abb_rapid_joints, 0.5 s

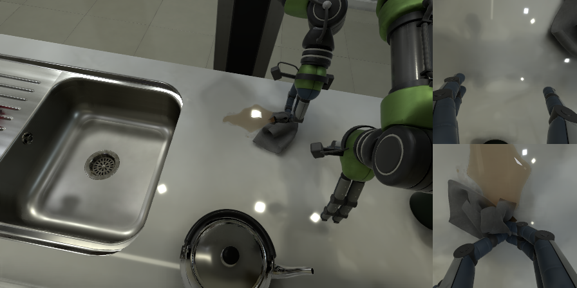R joints -57 10 75 -45 -63 -110, 428 151 919, 14 0 -99, -99 0 -14, 0, tips 0 -4 140, 12 8 144, -12 8 144. L joints 0 39 36 0 -115 0, 600 222 944, 0 0 -100, -100 0 0, 126, tips 0 75 145, 12 -74 147, -12 -74 147. Torso joints 816. Camera 849 -5 1410, -53 -3 -85, -17 98 6
T_ROB_R: MoveAbsJ [-56.8,10.5,75.0,-45.0,-62.7,-109.8], vmax, fine, tool0;
T_ROB_R: g_MoveTo 0.0;
T_ROB_R: Set_thumb [0.0,-3.7,139.7];
T_ROB_R: Set_index [11.5,8.0,144.2];
T_ROB_R: Set_middle [-11.5,7.5,144.4];
T_ROB_L: MoveAbsJ [0.0,39.2,36.3,0.0,-115.5,0.0], vmax, fine, tool0;
T_ROB_L: g_MoveTo 126.1;
T_ROB_L: Set_thumb [0.0,75.2,145.4];
T_ROB_L: Set_index [11.5,-74.1,146.5];
T_ROB_L: Set_middle [-11.5,-74.1,146.5];
Set_torso [815.7];

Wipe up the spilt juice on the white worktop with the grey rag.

T_ROB_R: MoveAbsJ [-55.6,2.8,84.3,-43.9,-63.1,-112.1], vmax, fine, tool0;
T_ROB_R: Set_thumb [0.0,13.4,129.6];
T_ROB_R: Set_index [11.5,-9.0,135.6];
T_ROB_R: Set_middle [-11.5,-9.6,135.3];
T_ROB_L: MoveAbsJ [0.0,39.3,36.1,0.0,-115.4,0.0], vmax, fine, tool0;
